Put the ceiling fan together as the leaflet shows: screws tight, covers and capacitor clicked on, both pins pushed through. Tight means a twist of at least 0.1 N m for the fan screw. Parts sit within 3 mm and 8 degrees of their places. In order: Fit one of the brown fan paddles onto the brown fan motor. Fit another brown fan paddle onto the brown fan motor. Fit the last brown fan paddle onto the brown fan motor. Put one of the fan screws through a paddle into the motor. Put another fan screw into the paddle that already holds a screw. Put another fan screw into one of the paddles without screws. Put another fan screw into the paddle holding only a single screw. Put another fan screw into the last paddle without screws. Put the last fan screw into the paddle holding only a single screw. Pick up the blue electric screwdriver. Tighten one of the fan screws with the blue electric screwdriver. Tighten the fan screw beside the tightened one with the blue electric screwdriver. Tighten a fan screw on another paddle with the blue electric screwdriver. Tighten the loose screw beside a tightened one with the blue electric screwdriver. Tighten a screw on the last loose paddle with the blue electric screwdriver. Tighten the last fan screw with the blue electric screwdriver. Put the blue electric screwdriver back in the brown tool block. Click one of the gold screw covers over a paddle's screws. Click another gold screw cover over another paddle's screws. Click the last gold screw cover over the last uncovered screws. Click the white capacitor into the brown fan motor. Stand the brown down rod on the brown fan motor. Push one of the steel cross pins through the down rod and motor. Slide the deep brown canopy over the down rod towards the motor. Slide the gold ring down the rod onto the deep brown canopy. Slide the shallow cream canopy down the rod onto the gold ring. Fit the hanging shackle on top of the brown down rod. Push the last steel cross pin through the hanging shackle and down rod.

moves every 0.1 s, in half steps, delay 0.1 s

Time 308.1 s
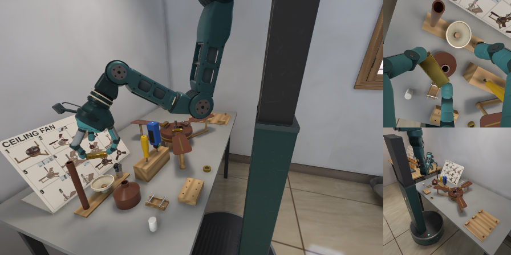C524 R428565372467593515545501589070t500460653i543525652m464521654e512542397

R550484597497532500500
R551486602499532498500
R550486605499530498500
R552486603500530497500
R554490602502530499500
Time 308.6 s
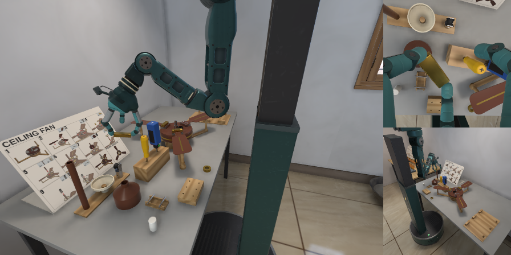C524 R443561401473594521570504572070t500460653i543525652m464521654e526543401

R552492601503530498500
R551496602505530496500
R549500603505530496500
R549504603506530495500
R551506599506532495500
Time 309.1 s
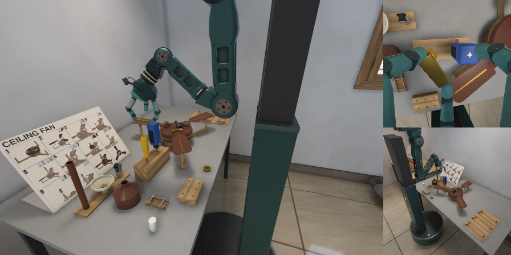C524 R455559424480594528585502553070t500460653i543525652m464521654e532543396

R552506596506532495500
R554504597505530494500
R554502599507530492500
R552504603507532492500
R549506603505532494500
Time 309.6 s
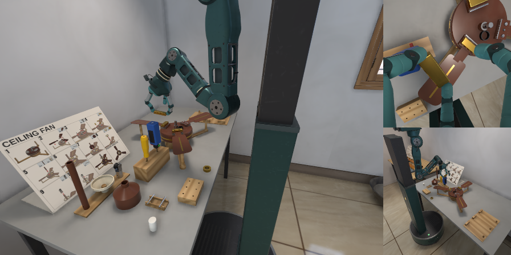C524 R469560450493593536596496529070t500460653i543525652m464521654e527543396

R551512602504532492500
R553516598504534492500
R553520598502534493500
R550520597504534495500
R548526599500534493500
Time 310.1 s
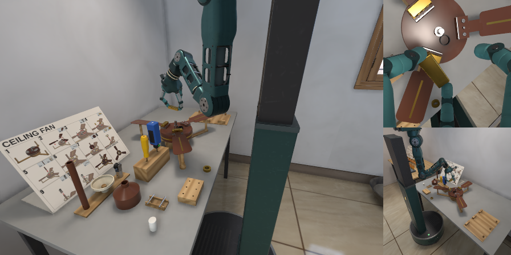C524 R484564478511592537599490496070t500460653i543525652m464521654e521543405

R544534597497536492500
R539552586494536492500
R531568569492532493500
R521580542495524494500
R512580519498514497500
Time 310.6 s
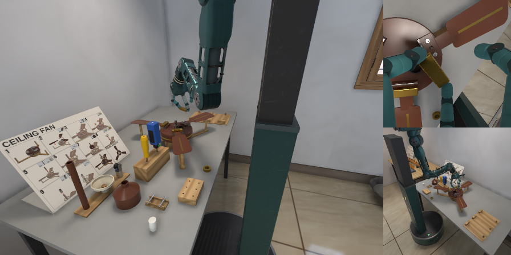C524 R493577496525593527594483471070t500460653i543525652m464521654e517541417

R504564505499506498500
R501542502
R500520500
hold
hold
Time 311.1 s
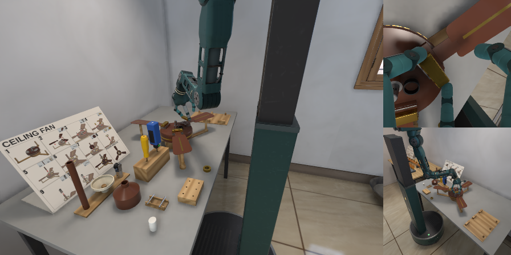C524 R494589497527593525593482467070t500460653i543525652m464521654e517542416

R500500500
R498502501
R495510504503502500500
R494516505
R495520504503500500500
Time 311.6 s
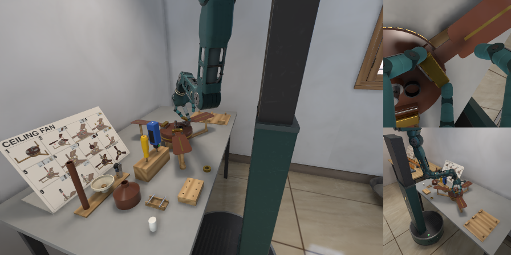C524 R494591498527593526592482466070t500460653i543525652m464521654e517542416

R496520505
R498516504
R500512503
R500508500
R500508500
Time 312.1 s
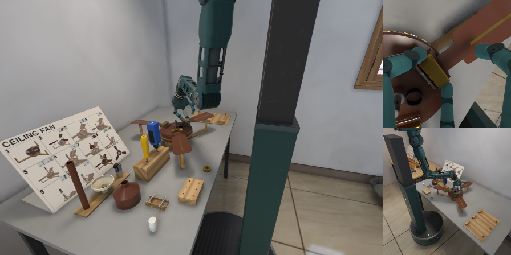C524 R493594499527592527592483466070t500460653i543525652m465520654e517542416

R500510500
R500512500
R500512500
hold
hold
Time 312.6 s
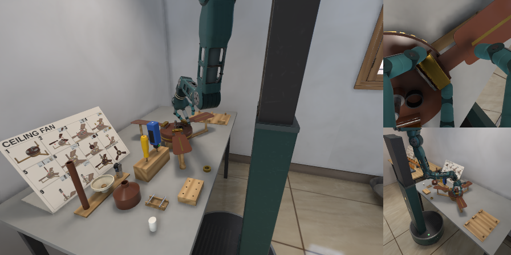C524 R493595499527593527593483466070t500460653i543525652m465520653e517541416

R500504500
R500498500
R502494499
R502492499
hold
hold
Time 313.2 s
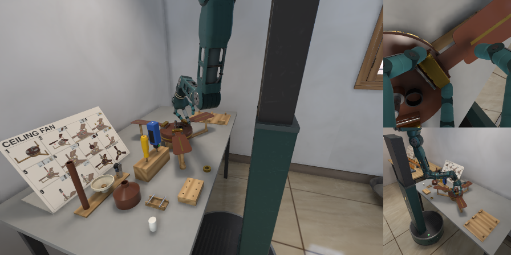C524 R493594499527593527593483466070t500460653i543525652m464521654e517542416

hold
hold
R500506500
R502510499
R502508499
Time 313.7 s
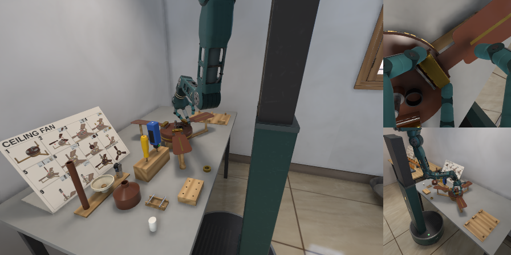C524 R493595499527592527592483466070t500460653i543525652m465520654e517542416

hold
hold
Rt500503499m504498499
Rt500501500m500500501
Rt500499500i501501500m499501500
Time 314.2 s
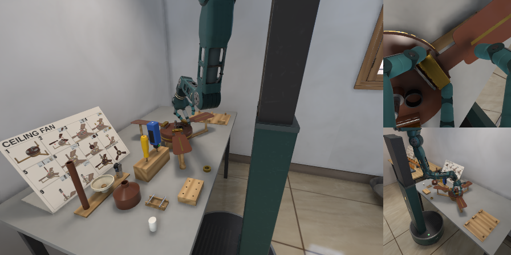C524 R493595499527593527592483466071t500459653i543525652m465520654e517542416

Rt500499500i502501500m498501500
Rt500498500i503502500m499501499
Rt500497500i503502500m498501500
Rt500490499i507504500m491505499
Rt500489499i508505500m490506499
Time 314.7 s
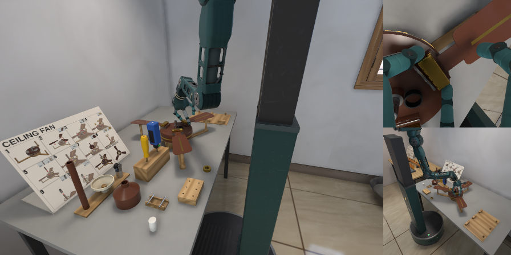C524 R493595499527593527592483466080t500454653i547527652m460523654e517542416

Ri505503500m493504499
Ri501500500m498501499
Rt500499500i498499500
Ri497498500
Ri496498500
Ri496498500
hold
R498494501
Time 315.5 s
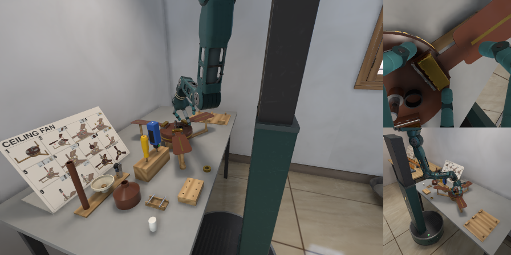C524 R493595499527593527592483466091t500446652i547527652m454527652e517542416

R498482501
R497478502
R498488501
hold
hold
